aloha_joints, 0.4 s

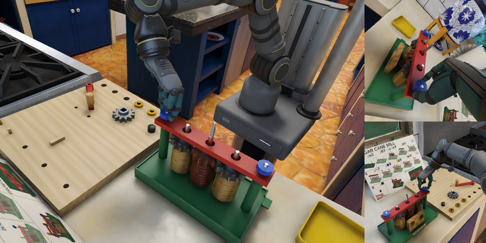R joints 17 28 2 72 37 81 -96, 526 -17 164, 2 0 -100, 27 96 1, 14, tips 14 20 105, 13 57 106, 6 37 52. Torso joints 532. Base. Camera 846 267 471, -63 -48 -61, -67 74 11
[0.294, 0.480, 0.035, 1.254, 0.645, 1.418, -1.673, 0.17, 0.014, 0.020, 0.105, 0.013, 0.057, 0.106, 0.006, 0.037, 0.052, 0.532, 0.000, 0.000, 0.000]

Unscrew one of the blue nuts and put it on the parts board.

[0.297, 0.684, 0.090, 0.942, 0.565, 1.716, -1.874, 0.00, 0.013, 0.032, 0.102, 0.015, 0.044, 0.102, 0.006, 0.038, 0.052, 0.532, 0.000, 0.000, 0.000]
